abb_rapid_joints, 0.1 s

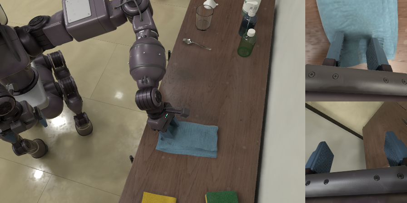R joints 135 35 -54 112 -83 113 -72, 587 75 956, 0 0 -100, 0 100 0, 94. L joints -28 112 66 102 -108 63 72, 760 505 823, 40 26 -88, 56 -83 1, 43. Torso joints 10. Camera 1108 295 1691, -48 20 -85, 47 88 -5
T_ROB_R: MoveAbsJ [134.9,34.6,-54.1,111.7,-83.1,112.5,-72.3], vmax, fine, tool0;
T_ROB_R: g_MoveTo 94.0;
T_ROB_L: MoveAbsJ [-27.8,112.1,66.0,101.6,-108.5,62.5,71.9], vmax, fine, tool0;
T_ROB_L: g_MoveTo 43.1;
Set_torso [9.8];

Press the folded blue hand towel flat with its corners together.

T_ROB_R: MoveAbsJ [135.1,34.6,-54.1,111.6,-83.1,112.6,-72.3], vmax, fine, tool0;
T_ROB_L: MoveAbsJ [-28.0,112.8,65.6,101.3,-108.5,62.0,72.4], vmax, fine, tool0;
T_ROB_L: g_MoveTo 72.3;
